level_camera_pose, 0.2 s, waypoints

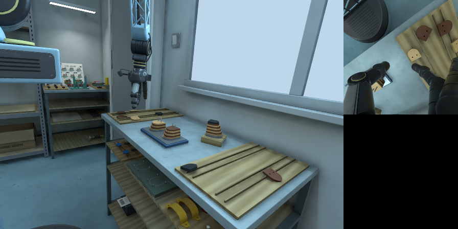R -173 191 918, -7 100 -1, 0 1 100, 58, tips 0 -41 176, 30 124 157, 0 40 178, -30 125 157. Base. Camera 307, 2 25 97, 100 -7 0
R457548480493600499500501600058t500500500i500500500m500500500r500500500 B500500500

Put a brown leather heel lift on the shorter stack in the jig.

R442551491498600500524500597058t500499500m500499500r500499500 B501500500
